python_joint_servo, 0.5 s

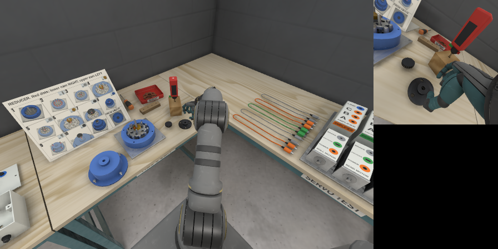R joints 49 48 -2 73 50 50 -68, 492 -340 60, 4 25 -97, 99 -13 0, 24, tips 14 14 90, 14 65 92, 5 36 62. Torso joints 515. Base. Camera 0 104 669, 52 -47 -71, -67 -75 0
arm.servo_j([0.851, 0.832, -0.043, 1.273, 0.868, 0.869, -1.184])
arm.gripper.move(0.024)
arm.move_thumb(0.014, 0.014, 0.090)
arm.move_index(0.014, 0.065, 0.092)
arm.move_middle(0.005, 0.036, 0.062)
torso.move(0.515)
base.move(0.000, 0.000, 0.000)

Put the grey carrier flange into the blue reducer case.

arm.servo_j([0.850, 0.899, -0.001, 1.298, 0.894, 0.799, -1.270])
arm.move_thumb(0.013, 0.014, 0.090)
